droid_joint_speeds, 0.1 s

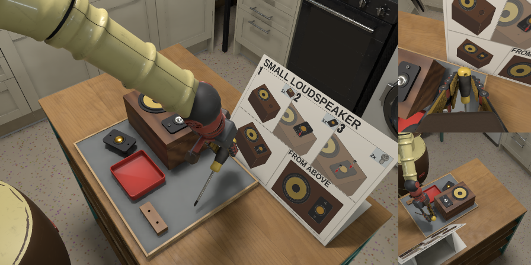R joints 35 9 36 91 39 28 -75, 595 -299 127, 44 5 -90, 11 -99 0, 32. Torso joints 255. Camera 120 -608 803, 52 43 -74, 64 -77 0

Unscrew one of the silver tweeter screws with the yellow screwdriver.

[0.30, -0.53, 0.71, -0.14, 1.47, 0.31, -1.72, 0.80, 0.000]
